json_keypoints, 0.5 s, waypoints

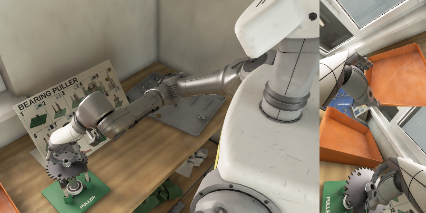R 593 10 163, 6 -2 -100, 84 55 4, 7, tips 17 35 122, 22 68 124, 7 48 68, -11 47 60. L 596 375 341, 0 0 -100, -99 -11 0, 104, tips 9 10 133, 25 -112 135, 6 -113 135, -11 -113 131. Base. Camera 88 408 854, 33 -70 -63, -91 -42 0
{"right": {"points": [585.0, 12.1, 282.8, 581.4, 2.6, 162.5, 604.1, 17.4, 163.7], "thumb": [17.2, 35.1, 121.8], "index": [21.8, 68.5, 123.6], "middle": [6.9, 48.3, 67.5], "ring": [-10.6, 46.9, 60.1]}, "left": {"points": [596.5, 375.1, 461.3, 534.5, 368.7, 341.6, 657.4, 382.2, 341.1], "thumb": [8.8, 9.9, 133.1], "index": [24.9, -112.4, 134.8], "middle": [6.5, -112.6, 135.3], "ring": [-11.4, -113.3, 131.3]}, "base": [0.0, 0.0, 0.000]}

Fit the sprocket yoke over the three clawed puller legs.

{"right": {"points": [584.3, 11.8, 272.6, 583.7, 4.4, 152.4, 600.4, 15.3, 153.3], "thumb": [28.1, 56.0, 112.8], "index": [22.0, 48.1, 113.0], "middle": [6.9, 48.2, 67.9], "ring": [-10.6, 46.2, 60.2]}, "left": {"points": [596.2, 374.9, 461.5, 534.1, 368.6, 341.8, 657.1, 382.2, 341.3]}, "base": [0.1, -0.2, 0.000]}
